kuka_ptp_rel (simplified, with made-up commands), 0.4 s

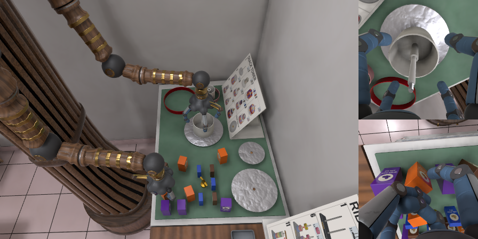R joints 8 -13 -1 98 0 -86 -49, 426 -277 96, -1 1 -100, 75 66 0, 0, tips 0 19 150, 37 0 179, 0 -23 112, -37 0 179. L joints -28 15 18 76 -4 -89 109, 627 99 148, 0 0 -100, 13 -99 0, 136, tips 0 78 178, 78 0 179, 0 -78 179, -78 0 179. Torso joints 703. Base. Camera 602 -698 1195, -8 60 -79, 100 0 -9

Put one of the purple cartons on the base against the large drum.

R: PTP_REL {A1 0.90, A2 1.51, A3 0.57, A4 2.35, A5 0.19, A6 -3.87, A7 2.32}
R: SET_thumb({thumb_x 0.0, thumb_y 0.1, thumb_z -1.7})
L: PTP_REL {A1 4.15, A2 2.04, A3 1.25, A4 -2.62, A5 -0.94, A6 0.66, A7 -5.12}
L: GRIP(136.7)
